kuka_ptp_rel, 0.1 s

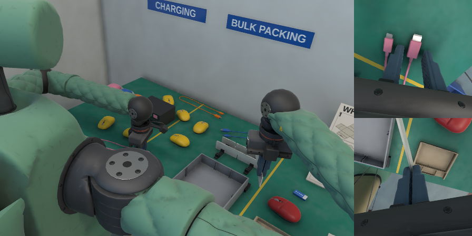R joints 89 104 -77 144 -80 97 -152, 381 -488 200, 0 0 -100, 21 -98 0, 1. L joints 76 26 -89 128 76 -94 14, 495 -56 21, 0 0 -100, -100 -3 0, 28. Torso joints 582. Base. Camera -251 -452 750, 79 27 -55, 35 -93 4

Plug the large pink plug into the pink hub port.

R: GRIP(0.0)
L: PTP_REL {A1 -0.03, A2 -0.02, A3 -0.03, A4 -0.01, A5 -0.05, A6 0.02, A7 0.01}
